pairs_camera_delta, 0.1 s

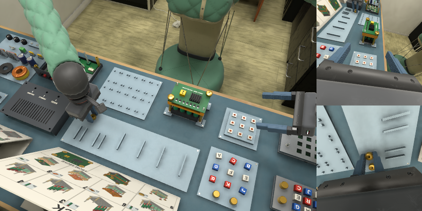R -227 36 777, 2 51 86, -37 80 -47, 21. L 301 14 642, -84 -8 53, 38 -80 48, 96. Base. Camera 698, -1 -52 -86

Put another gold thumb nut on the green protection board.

R: position x=+0 y=-2 z=-2 rotation rx=-0.1 ry=+0.0 rz=+0.0 grip=-21 | L: position x=+0 y=+0 z=+0 | base forward=+0 left=+0 turn_left=+0.0
